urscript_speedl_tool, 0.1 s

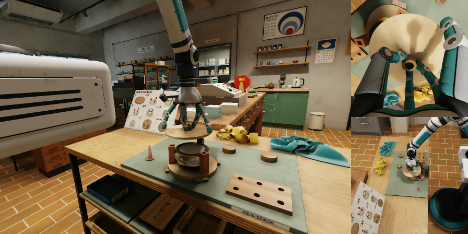R 41 172 599, 0 100 0, 41 0 91, 23, tips 0 -22 146, 89 -29 145, 11 15 146, -11 15 146, -89 -29 145. Base. Camera 325, -1 22 98, 100 4 0

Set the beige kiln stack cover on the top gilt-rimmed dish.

speedl(in_tool([-0.081, -0.109, 0.011, 0.01, -0.02, 0.29]), a=5)
rq_move(241)
set_thumb([0.000, 0.000, 0.000])
set_index([0.000, 0.000, 0.000])
set_middle([0.000, 0.000, 0.000])
set_ring([0.000, 0.000, 0.000])
set_little([0.000, 0.000, 0.000])
set_base([0.000, 0.000, 0.00])
